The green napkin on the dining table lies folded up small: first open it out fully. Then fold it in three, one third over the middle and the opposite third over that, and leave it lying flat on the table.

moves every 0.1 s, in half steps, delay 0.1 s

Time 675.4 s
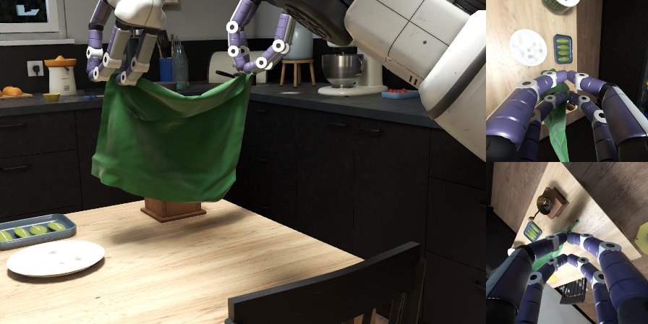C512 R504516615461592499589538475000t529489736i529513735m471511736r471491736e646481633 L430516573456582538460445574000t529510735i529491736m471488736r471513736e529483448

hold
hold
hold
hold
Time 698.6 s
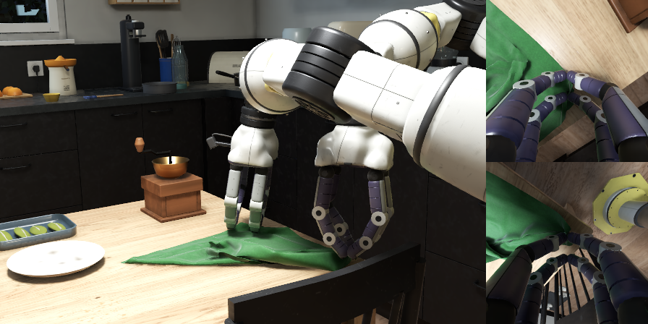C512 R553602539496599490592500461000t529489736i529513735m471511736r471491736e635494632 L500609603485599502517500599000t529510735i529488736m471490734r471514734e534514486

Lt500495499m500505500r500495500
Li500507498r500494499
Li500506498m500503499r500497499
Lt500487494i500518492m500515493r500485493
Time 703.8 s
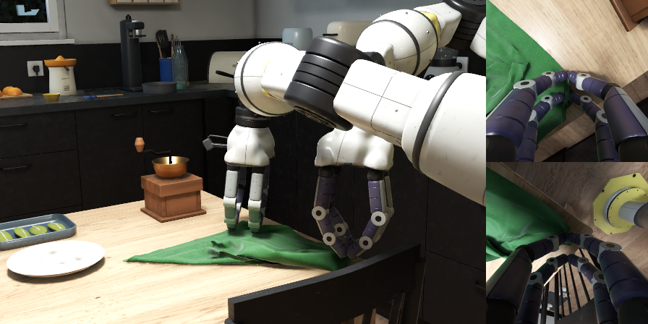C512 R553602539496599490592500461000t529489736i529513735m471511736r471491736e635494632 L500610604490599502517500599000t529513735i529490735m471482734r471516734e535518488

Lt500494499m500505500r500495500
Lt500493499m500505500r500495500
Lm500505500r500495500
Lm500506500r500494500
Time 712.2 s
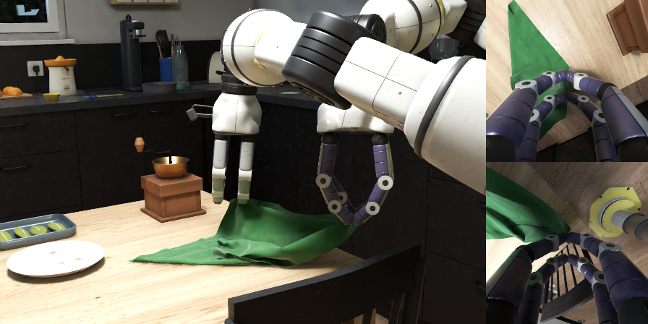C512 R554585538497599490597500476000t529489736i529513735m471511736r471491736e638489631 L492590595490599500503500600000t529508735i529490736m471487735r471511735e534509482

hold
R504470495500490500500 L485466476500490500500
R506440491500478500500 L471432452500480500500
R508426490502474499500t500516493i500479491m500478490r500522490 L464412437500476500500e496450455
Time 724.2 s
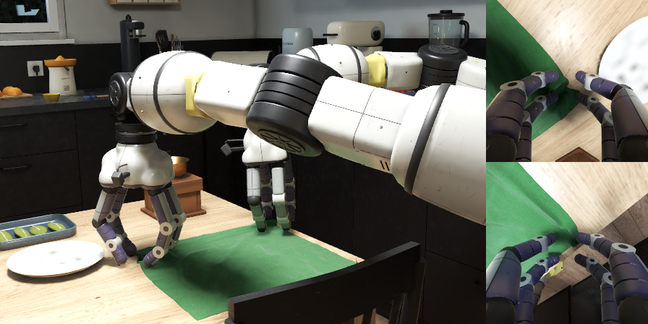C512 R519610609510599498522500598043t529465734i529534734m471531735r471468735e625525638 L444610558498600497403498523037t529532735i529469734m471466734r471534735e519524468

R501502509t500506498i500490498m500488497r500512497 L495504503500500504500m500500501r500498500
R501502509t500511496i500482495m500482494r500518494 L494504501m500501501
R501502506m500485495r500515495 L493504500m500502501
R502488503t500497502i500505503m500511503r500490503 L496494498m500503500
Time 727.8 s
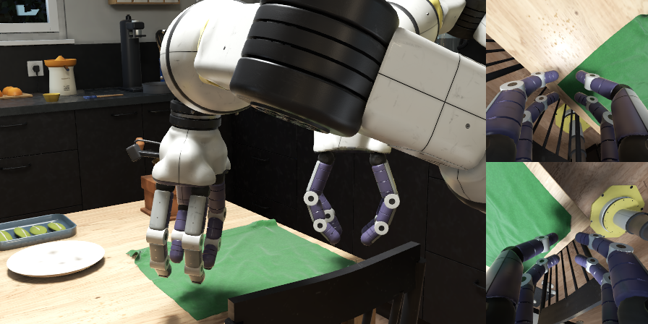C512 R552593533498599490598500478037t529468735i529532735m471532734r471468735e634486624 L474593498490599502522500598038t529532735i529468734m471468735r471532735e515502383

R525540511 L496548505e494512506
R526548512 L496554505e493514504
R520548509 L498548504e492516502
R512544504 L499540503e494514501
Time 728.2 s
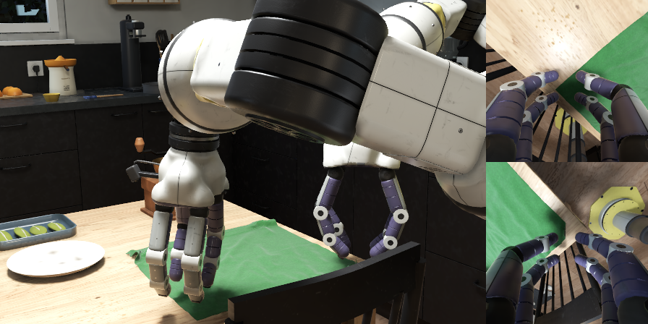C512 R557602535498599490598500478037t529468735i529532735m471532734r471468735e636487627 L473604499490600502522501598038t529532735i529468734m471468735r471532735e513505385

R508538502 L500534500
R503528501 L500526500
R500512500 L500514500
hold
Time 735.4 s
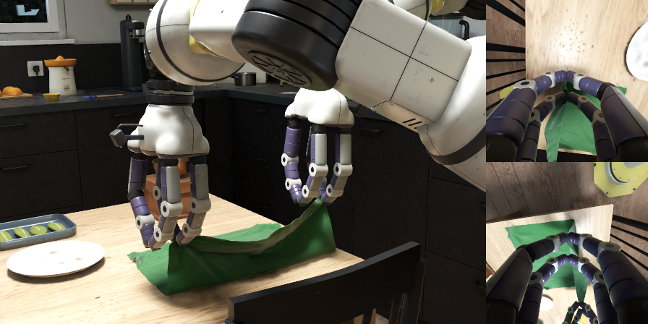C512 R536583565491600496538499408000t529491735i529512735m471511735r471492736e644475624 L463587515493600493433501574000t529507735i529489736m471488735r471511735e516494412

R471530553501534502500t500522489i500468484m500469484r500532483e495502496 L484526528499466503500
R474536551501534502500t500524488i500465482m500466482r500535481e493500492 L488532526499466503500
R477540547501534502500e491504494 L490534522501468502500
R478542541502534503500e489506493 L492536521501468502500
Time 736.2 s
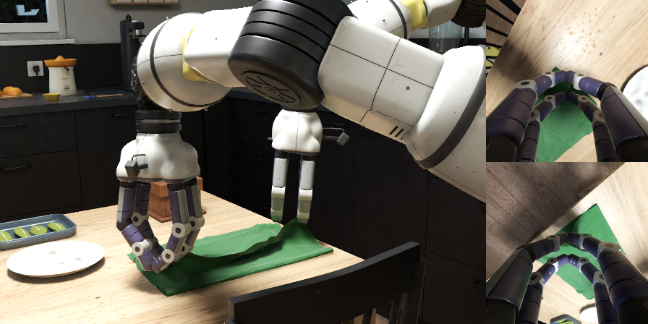C512 R525600585491600501487499401000t530492735i529512735m471511735r471492735e639479623 L459602525498599490405501531000t529507735i529489736m471487735r471511735e514501429

R496542512502514503500e489526513 L502532508501486502500e485530498
R497530502 L501528502
R500516500 L501512502
R503504501500500500500
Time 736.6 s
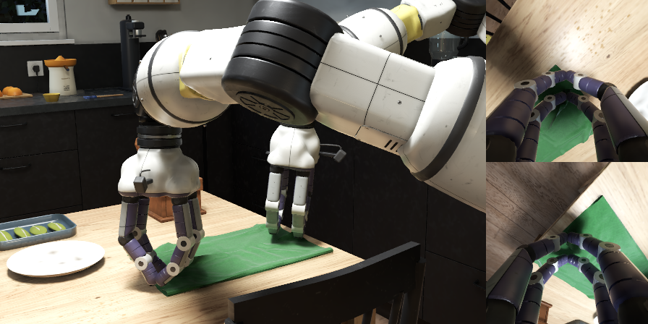C512 R524608587490599502478500402000t530492735i529512735m471511735r471492735e637485625 L459609526498599490403500522000t529507735i529489736m471487735r471511735e512506431

R500500500t500518491i500472486m500473487r500528486 L500500500500500500500
Rt500513494i500480491m500481492r500520491
Rt500511495i500482492m500483493r500518492
hold
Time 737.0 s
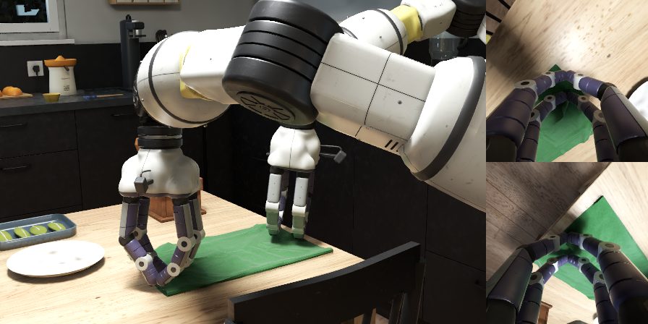C512 R524609587490599502478500403000t530492735i529512735m471512735r471492736e636485625 L459609527498599490403500522000t529507735i529489736m471487735r471511735e512506431

hold
hold
hold
hold
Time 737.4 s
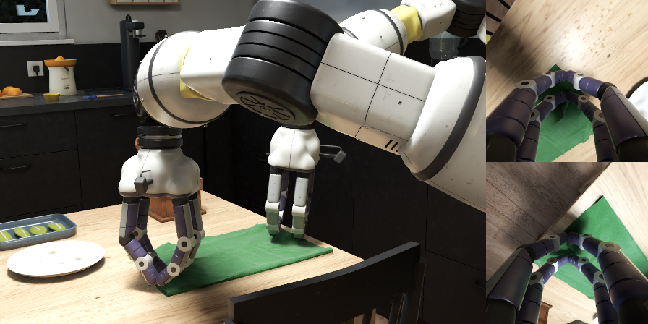C512 R524609587490599502478500402000t530491735i529512735m471512735r471492736e636485625 L459609527498599490403500522000t529507735i529489736m471487735r471511735e512506431

hold
hold
hold
hold
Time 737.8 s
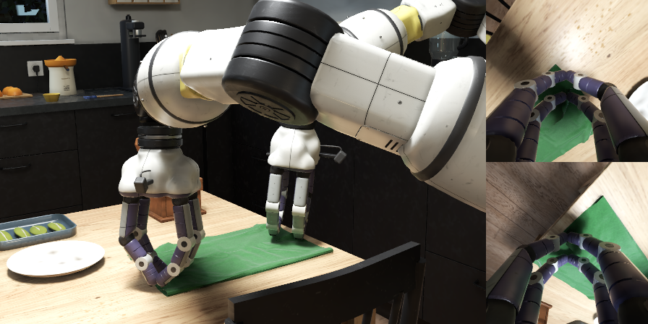C512 R524609587490599502478500402000t530491735i529512735m471512735r471492736e636485625 L459609527498599490403500522000t529507735i529489736m471487735r471511735e512506431

hold
hold
hold
hold
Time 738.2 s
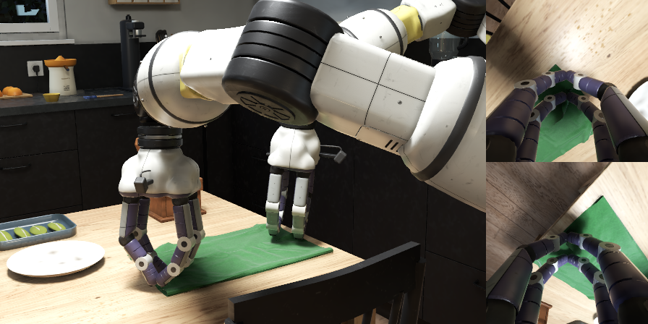C512 R524609587490599502478500402000t530491735i529512735m471512735r471492736e636485625 L459609527498599490403500522000t529507735i529489736m471487735r471511735e512506431

hold
hold
hold
hold
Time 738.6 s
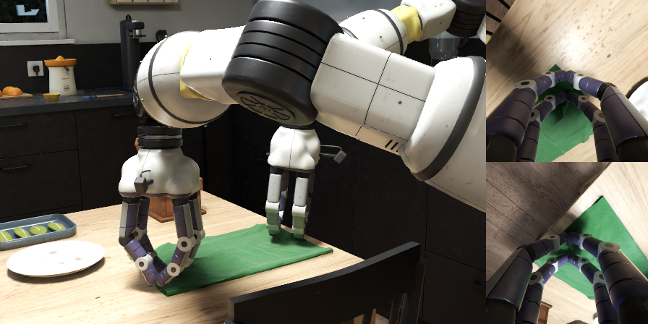C512 R524609587490599502478500402000t530491735i529512735m471512735r471492736e636485625 L459609527498599490403500522000t529507735i529489736m471487735r471511735e512506431

hold
hold
hold
hold
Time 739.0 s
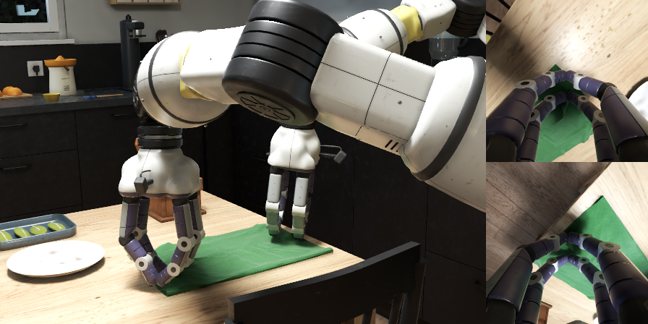C512 R524609587490599502478500402000t530491735i529512735m471512735r471492736e637485625 L459609527498599490403500522000t529507735i529489736m471487735r471511735e512506431

hold
hold
hold
hold
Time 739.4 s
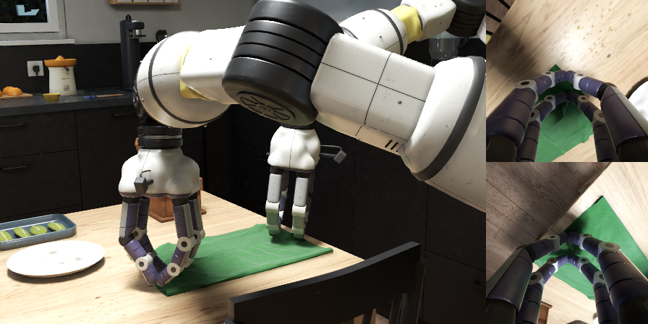C512 R524609587490599502478500402000t530491735i529512735m471512735r471492736e636485625 L459609527498599490403500522000t529507735i529489736m471487735r471511735e512506431

hold
hold
hold
hold
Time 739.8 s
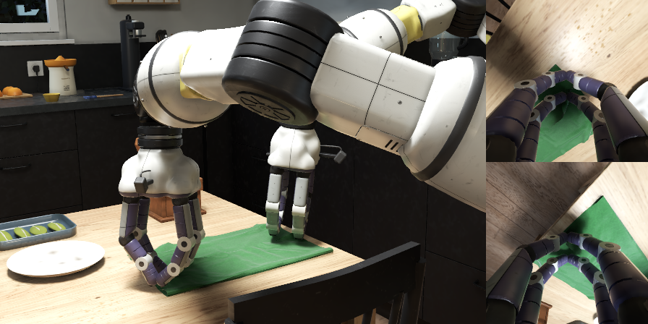C512 R524609587490599502478500402000t530491735i529512735m471512735r471492736e636485625 L459609527498599490403500522000t529507735i529489736m471487735r471511735e512506431

hold
hold
hold
hold
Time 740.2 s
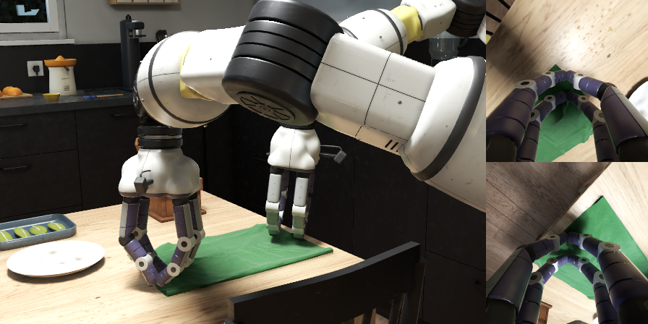C512 R524609587490599502478500402000t530491735i529512735m471512735r471492736e636485625 L459609527498599490403500522000t529507735i529489736m471487735r471511735e512506431

hold
hold
hold
hold
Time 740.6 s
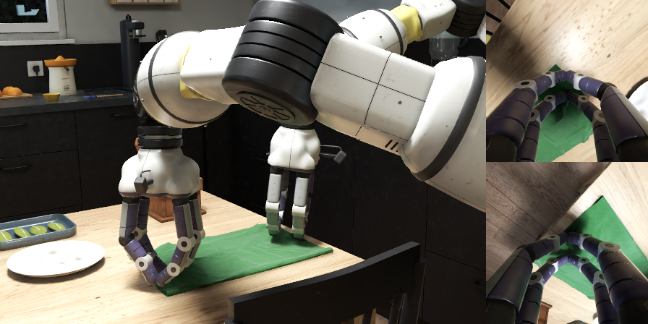C512 R524609587490599502478500402000t530491735i529512735m471512735r471492736e636485625 L459609527498599490403500522000t529507735i529489736m471487735r471511735e512506431

Rt500509496i500485494m500486494r500514493 Lt500480489i500531484m500530485r500471485
Rt500496498i500499497m500500497r500499497 Lt500497495i500511492m500511493r500490493
Rt500488499i500515499m500515499r500482499 Lt500512499i500488498m500489498r500513499
Rt500478500i500520500m500520500r500478500 Lt500519499i500479499m500481499r500520500
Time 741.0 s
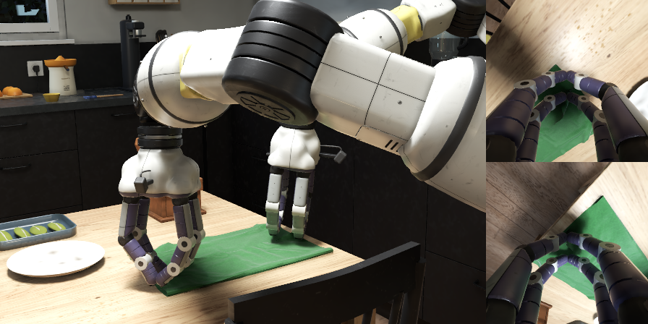C512 R524609587490599502478500402000t530489734i529511734m471513734r471490734e636485625 L459609527498599490403500522000t529510734i529489734m471487734r471512734e512506431

Rt500480501i500520501r500480501 Lt500516501m500478501r500523502
Rt500489500i500510500 Lt500514501m500487502r500513502
Ri500503500 Li500496501m500496501
Lt500504500m500501500r500499500
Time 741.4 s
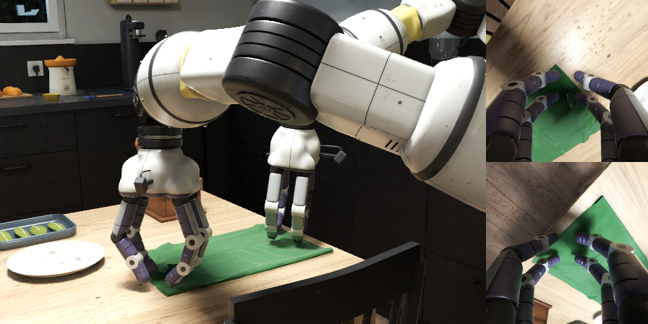C512 R524609587490599502478500403038t530468734i529532734m471531735r471469735e636485625 L459609527498599490403500522035t529530735i529469734m471467735r471533735e512506431

hold
R501500502
L500498500
R500500504
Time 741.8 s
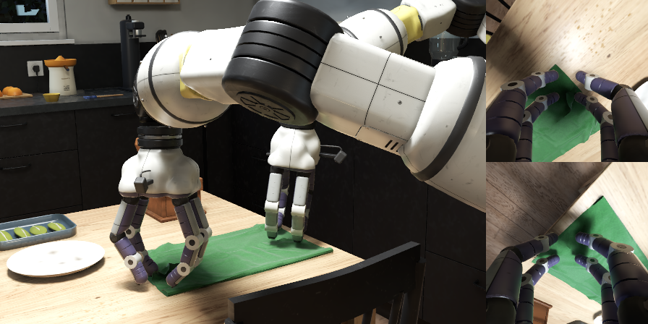C512 R525609588490599502478500402038t530468734i529532735m471532735r471468735e637485625 L459609527498599490403500522038t529532734i529468735m471468734r471532735e512506431

R501500506 L503498501
R501500506 L504500500
R501500506 L504500500
R501500506 L503500498
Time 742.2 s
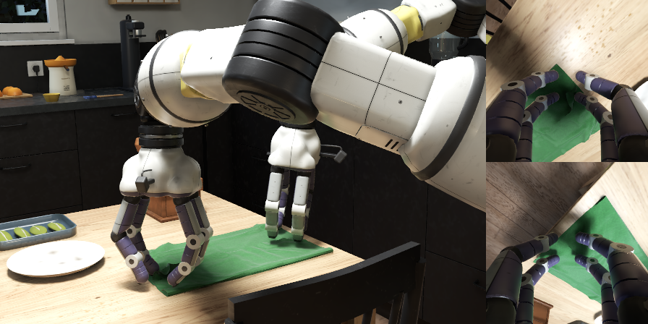C512 R525609589490599502478500402038t530468734i529532735m471532735r471468735e637485626 L460608527498599490403500522038t529532734i529468735m471468734r471532735e512506430

R502500508 L503502498
R502502508 L502504499
R501502509 L498504501
R501502509 L494504501
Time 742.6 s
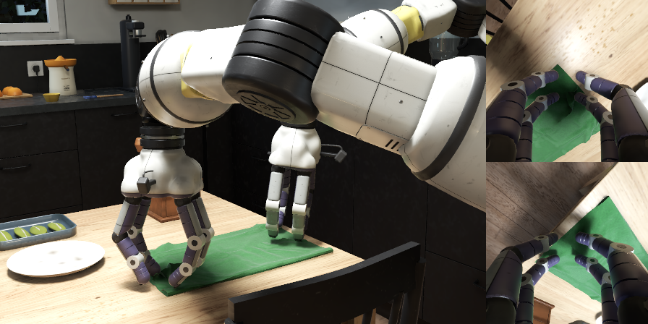C512 R525609590490599502478500403038t530468734i529532735m471532735r471468735e638485627 L460609526498599490403500522038t529532734i529468735m471468734r471532735e512506430

R501500509 L486502504
R502500511 L475502506
R504502514 L467500508
R505502516 L463500508
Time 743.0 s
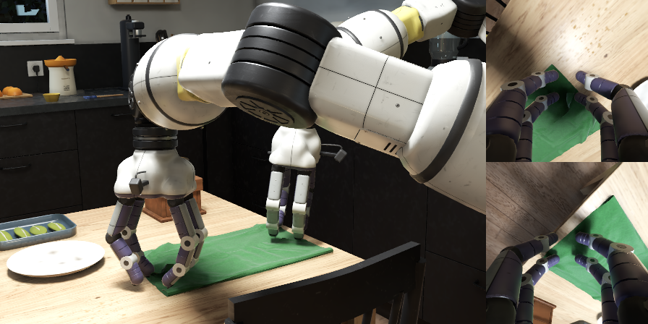C512 R525609593490599502478500402038t530468734i529532735m471532735r471468735e638485628 L456609527498599490403501522038t529532734i529468735m471468734r471532735e512508432

R504500519 L461500509
R504498519 L461502509
R503500517 L461502509
R504498514 L463500508
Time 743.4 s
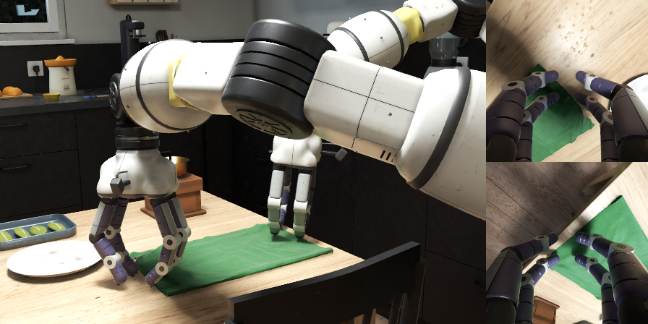C512 R527609596490599502478500402038t530468734i529532735m471532735r471468735e640485630 L448609529499599490403501522038t529532734i529468735m471468734r471532735e511512438

R500490512 L471490510
R499480510 L482474516
R495468510 L492458526502500503500
R487460513 L500454542504500502500
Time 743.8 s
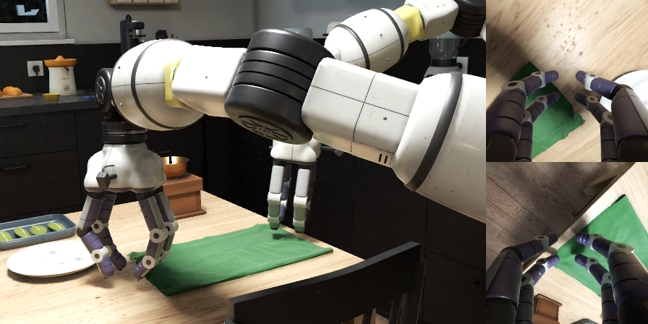C512 R527606599490599502478500402038t530468734i529532735m471532735r471468735e641485632 L442606532499600490403501522038t529532734i529468735m471468734r471532735e512515444

R475460520 L501458560507500500500
R466464525 L503468575512500500500
R456468527 L505476586516500500500
R451476527 L507484589518500499500
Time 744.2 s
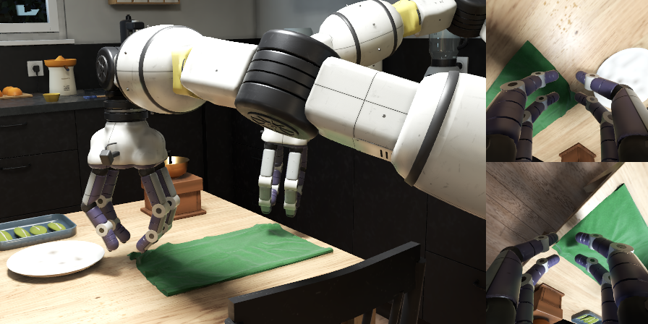C512 R521597604490599502478499402038t530468734i529532735m471532735r471468735e641485631 L443597547500600498403501522038t529532734i529468735m471468734r471532735e515515454

R452490529 L505492586517500497500
R457500529 L504498577515500498500
R464504522 L502504564514498501500
R471506518 L501504551511498503500
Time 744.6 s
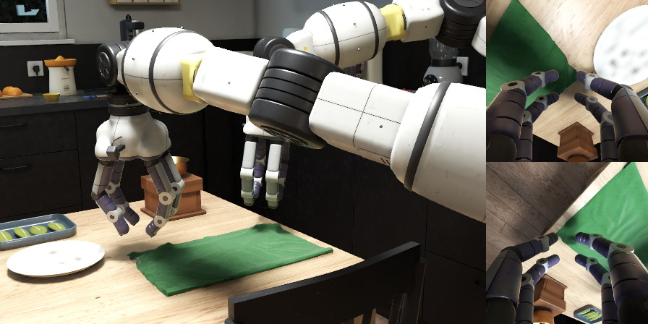C512 R511595610491600501478499402038t530468734i529532735m471532735r471468735e634491628 L445595564504600509403501522038t529532734i529468735m471468734r471532735e520521468

R479504512 L500504535507500500500
R491506508
R498502501
hold
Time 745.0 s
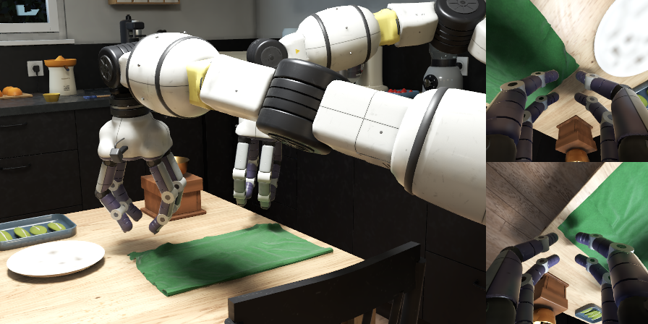C512 R507596612491600502478499402038t530468734i529532735m471532735r471468735e631495627 L445596571504599513402501522038t529532734i529468735m471468734r471532735e523525475

hold
hold
hold
L498500501
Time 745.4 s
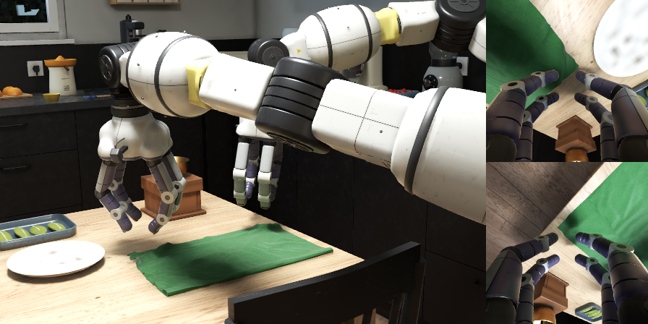C512 R507596612490599502478500403038t530468734i529532735m471532735r471468735e631494627 L445596571503599513402500522038t529532734i529468735m471468734r471532735e522524474

hold
hold
hold
hold
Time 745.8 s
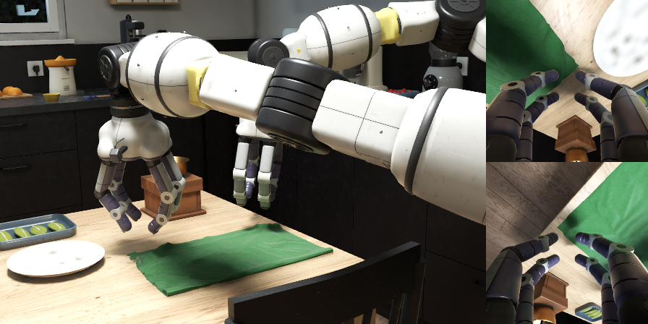C512 R507596612490599502478500402038t530468734i529532735m471532735r471468735e631494627 L445596571503599513402500522038t529532734i529468735m471468734r471532735e523525474

R502518499 L498518501
R505536497 L498536501
R504548495 L497548502
R502544496 L498544501
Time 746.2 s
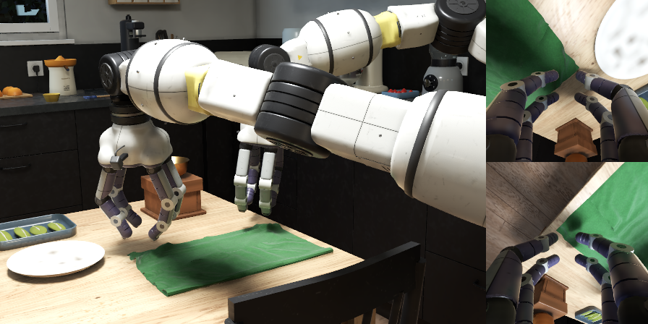C512 R508601611490599502478500402038t530468734i529532735m471532735r471468735e631495628 L444601571503599513402500522038t529532734i529468735m471468734r471532735e522526474

R502536496 L500536500
R503532498e500524519 L498532501
R502526499e501526521 L500526500
R501520502 L500518500
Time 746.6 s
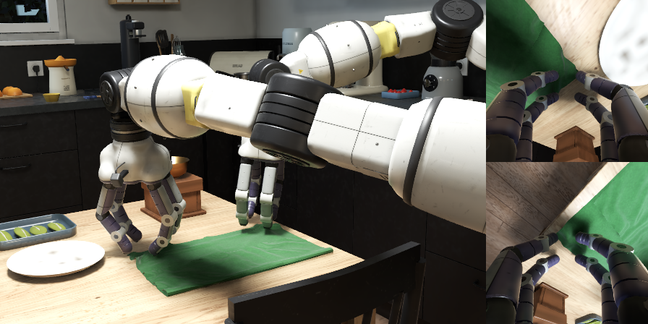C512 R508609611490599502478500402038t530468734i529532735m471532735r471468735e630499630 L444609571503599513402501522038t529532734i529468735m471468734r471532735e520530472

hold
hold
Rt500500501 L498506501
Ri500501501 Li500499500
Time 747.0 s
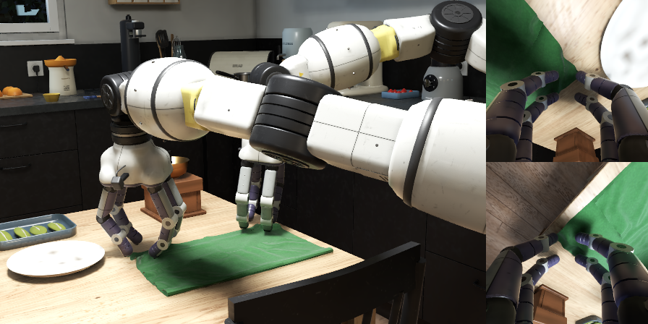C512 R508610611490599502478500403037t530468734i529531734m471532735r471468735e630501631 L444610571503599513402500522037t529531734i529469734m471468734r471532735e520530472

Rt500504501i500496501m500494500r500506500 Lt500496500i500504500m500505500r500494499
R499506498t500505500 L500506500r500494500
Rt500506500i500495500m500494500r500506500 L503506501t500496500
R499508498t500506500i500494500m500494500r500506500 L503506501t500496500i500504500m500505500r500495500
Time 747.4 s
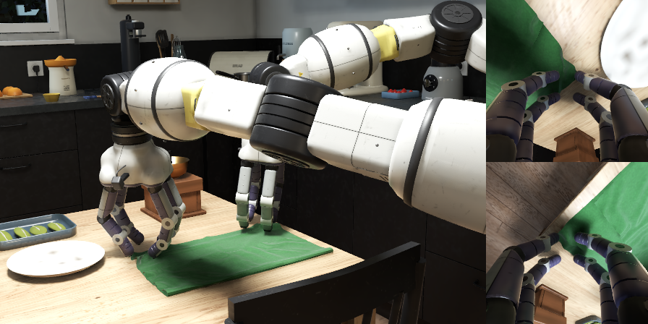C512 R508610610490600502478500402030t530473735i529528735m471526735r471474735e630501631 L445610571503599513402500522031t529528734i529471734m471472734r471527735e520530472

R499506498t500505500i500494500m500494500r500506500 L503506501t500496500i500504500r500495500
R498506497t500506500i500494500m500494500r500506500 L503506501t500496500i500504500m500505500r500495500
R498508497t500506500i500494500m500494500r500506500 L503506498t500496500i500504500m500505500r500495500e496488486
R499506498t500506500i500494500m500494500r500506500 L503506498t500496500i500504500m500505500r500495500e497488483
